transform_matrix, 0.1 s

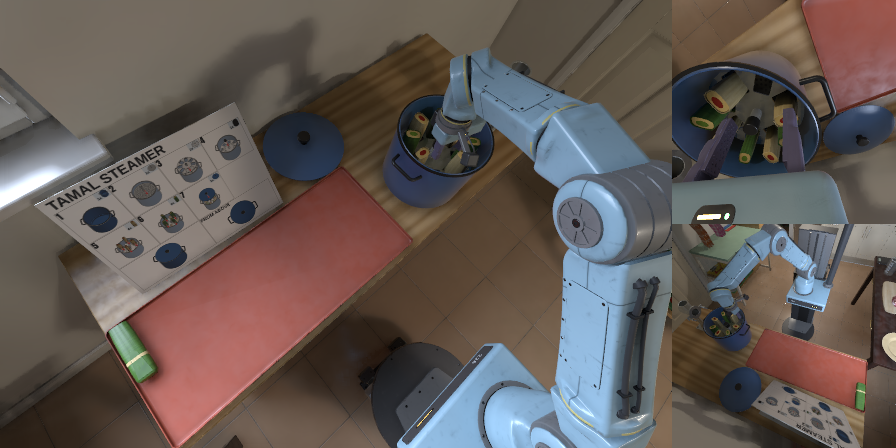R 588 -249 1060, -12 4 -99, 27 96 0, 56. Base. Camera 457 237 1655, 23 -30 -93, -65 -76 8
matrix: -0.956 0.267 -0.124 0.588 0.265 0.964 0.036 -0.249 0.129 0.002 -0.992 1.060; gripper: 0.056
base: 0.000 0.000 0.000

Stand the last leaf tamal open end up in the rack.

matrix: -0.988 0.068 -0.138 0.588 0.068 0.998 0.010 -0.204 0.138 0.000 -0.990 1.064
